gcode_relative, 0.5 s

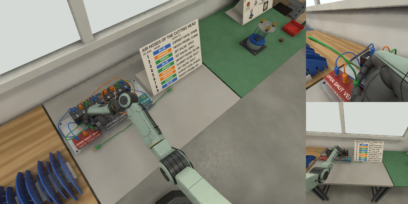R 777 227 57, -28 52 -81, 85 52 4, 2, tips 22 40 129, 24 68 131, 8 54 76, -13 52 68. Base. Camera 384 187 948, 36 -30 -88, -52 -85 7

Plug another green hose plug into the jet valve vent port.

G91 G1 X-1.0 Y0.2 Z-4.1 A0.0 B0.0 C0.0 S0.0
M100 (thumb) 0.6 6.9 -4.1
M100 (index) 1.3 -6.4 -5.1
